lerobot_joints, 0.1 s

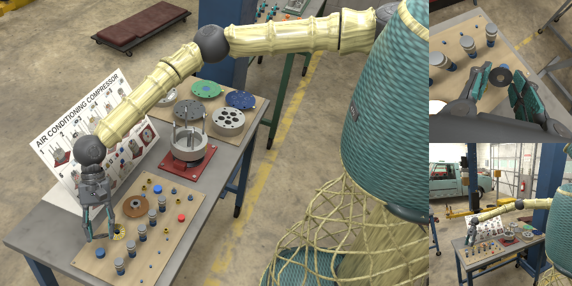R joints 77 11 78 62 120 54 -69, 846 177 58, -14 55 -82, 96 26 1, 45. Torso joints 828. Camera 569 760 991, -2 -72 -69, -100 -3 7
{"j1.pos": 77.2, "j2.pos": 11.3, "j3.pos": 77.9, "j4.pos": 61.6, "j5.pos": 119.6, "j6.pos": 53.5, "j7.pos": -69.5, "grip.pos": 41, "t1.pos": 827.6}

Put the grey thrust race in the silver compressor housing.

{"j1.pos": 82.3, "j2.pos": 17.0, "j3.pos": 74.6, "j4.pos": 72.3, "j5.pos": 117.0, "j6.pos": 50.9, "j7.pos": -60.2, "grip.pos": 32, "t1.pos": 828.6}
